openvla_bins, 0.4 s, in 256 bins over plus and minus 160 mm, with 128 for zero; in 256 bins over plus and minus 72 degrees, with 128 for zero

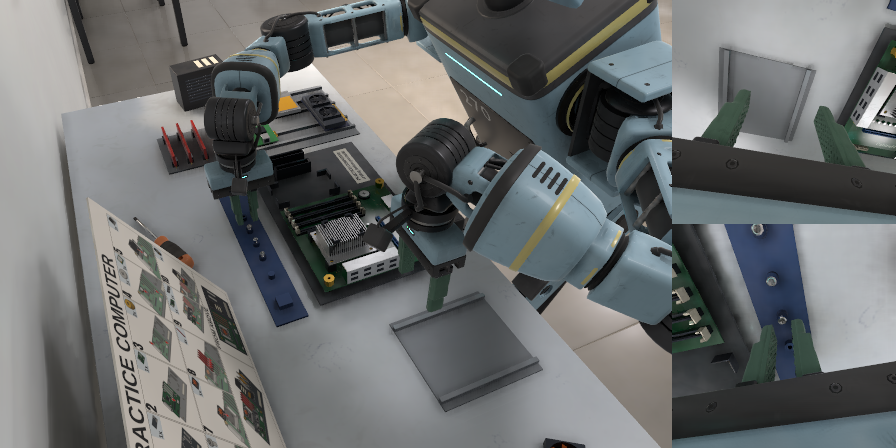R -168 -16 1063, 2 74 67, -92 28 -28, 17. L 116 81 777, 1 75 66, -40 -60 69, 67. Base. Camera 732, -2 -75 -66

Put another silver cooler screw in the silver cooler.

128 131 130 128 128 128 40 128 128 128 128 128 128 154 128 128 128
